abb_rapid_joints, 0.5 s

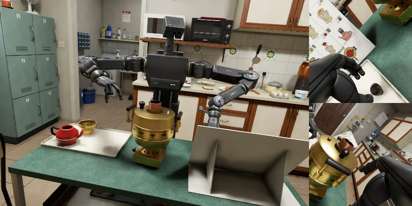R joints 83 61 -80 93 126 -48 -48, 564 -190 285, 16 34 -93, 39 84 37, 81, tips 13 -10 103, 19 85 106, 5 89 105, -9 34 57, -18 33 51. L joints 82 81 -114 131 30 -46 68, 411 281 85, 0 0 -100, -99 14 0, 38, tips 13 -14 104, 20 -64 105, 5 -65 105, -8 -34 55, -18 -33 50. Torso joints 705. Base. Camera 1371 96 532, -95 -12 -29, -15 99 8
T_ROB_R: MoveAbsJ [83.5,60.8,-79.7,92.8,126.4,-47.7,-47.7], vmax, fine, tool0;
T_ROB_R: g_MoveTo 80.6;
T_ROB_R: Set_thumb [12.6,-10.4,103.3];
T_ROB_R: Set_index [19.3,85.3,105.5];
T_ROB_R: Set_middle [5.2,89.4,105.0];
T_ROB_R: Set_ring [-8.7,33.6,57.3];
T_ROB_R: Set_little [-18.2,33.4,51.3];
T_ROB_L: MoveAbsJ [82.0,81.4,-113.9,131.3,29.9,-46.4,67.7], vmax, fine, tool0;
T_ROB_L: g_MoveTo 38.3;
T_ROB_L: Set_thumb [12.5,-13.8,104.3];
T_ROB_L: Set_index [19.6,-64.4,105.3];
T_ROB_L: Set_middle [5.4,-65.0,105.4];
T_ROB_L: Set_ring [-8.4,-33.9,55.2];
T_ROB_L: Set_little [-18.1,-33.0,50.0];
Set_torso [705.3];
Set_base [0.0,0.0,0.0];

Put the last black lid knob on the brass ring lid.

T_ROB_R: Set_thumb [12.3,-10.2,103.0];
T_ROB_R: Set_index [19.6,88.8,103.9];
T_ROB_R: Set_middle [5.3,89.2,105.0];
T_ROB_R: Set_ring [-8.7,33.6,55.9];
T_ROB_R: Set_little [-18.1,33.4,50.8];
T_ROB_L: MoveAbsJ [74.3,76.5,-114.8,125.7,18.5,-43.1,76.6], vmax, fine, tool0;
T_ROB_L: g_MoveTo 34.2;
T_ROB_L: Set_thumb [12.5,-17.8,104.3];
T_ROB_L: Set_index [19.6,-60.4,105.3];
T_ROB_L: Set_middle [5.4,-61.0,105.4];
T_ROB_L: Set_ring [-8.4,-33.3,55.3];
T_ROB_L: Set_little [-17.8,-32.9,49.3];
